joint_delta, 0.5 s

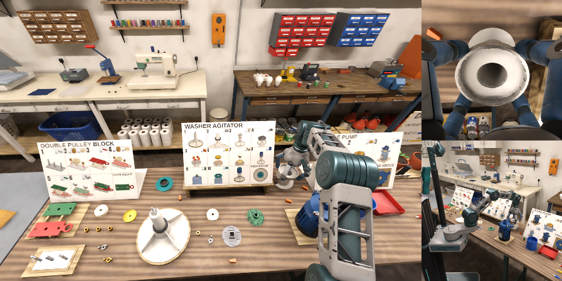R joints -21 -10 49 64 0 67 -59, 643 318 111, 0 0 -100, -1 100 0, 84, tips 0 -51 157, 51 0 157, 0 53 157, -52 0 157. Torso joints 595. Base. Head 45 41. Camera 1 223 775, 53 53 -66, 70 -71 0

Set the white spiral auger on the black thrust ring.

R511480307578499614510485t500516497i474500493m500473493r527500493 B500500500
